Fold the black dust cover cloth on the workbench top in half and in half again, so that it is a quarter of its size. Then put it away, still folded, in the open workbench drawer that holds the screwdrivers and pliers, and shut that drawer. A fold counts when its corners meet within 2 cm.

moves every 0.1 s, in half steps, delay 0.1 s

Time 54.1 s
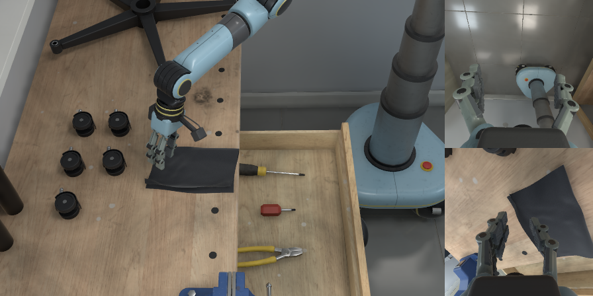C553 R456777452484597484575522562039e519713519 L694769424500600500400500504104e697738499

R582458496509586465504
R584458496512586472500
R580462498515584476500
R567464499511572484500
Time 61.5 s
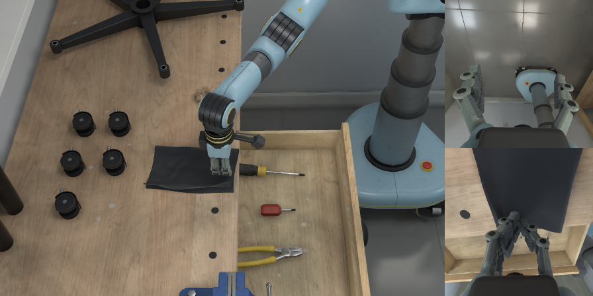C553 R486797450500600500512500599000e527745517 L694790424500600502400500504104e697758498

R498502471
R498498471
R499500475
R501506486
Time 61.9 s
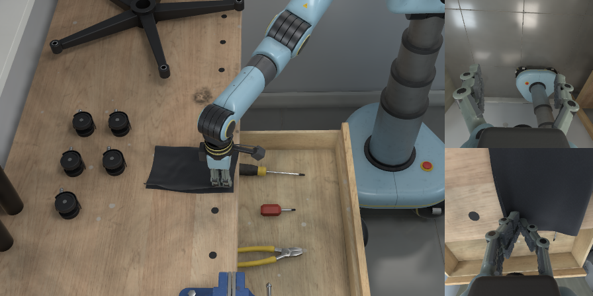C553 R485798444500600500513500599000e530733509 L694790424500600502400500504104e697758498

R501510494498500502500
R498508500
R498502500
hold
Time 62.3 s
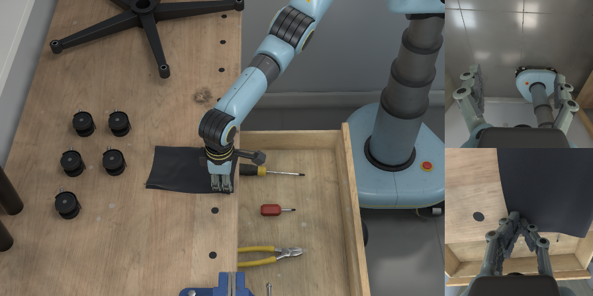C553 R485799443500600499512501599000e530732508 L694790424500600502400500504104e697758498

R500498500
R500480502
R499458504502502500510
R498448508502514500507
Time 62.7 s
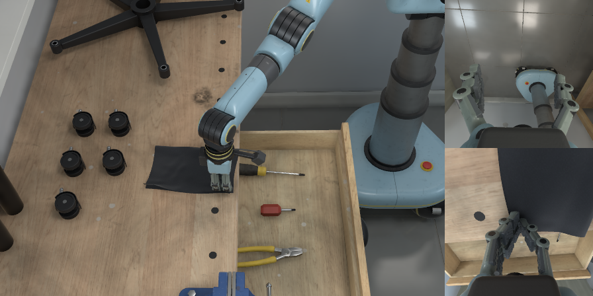C553 R485796443500600499513501599000e530734509 L694790424500600502400500504104e697758498

R496452511500534498515
R491472516500564498500
R488484518500588500520
R487490522502598500500
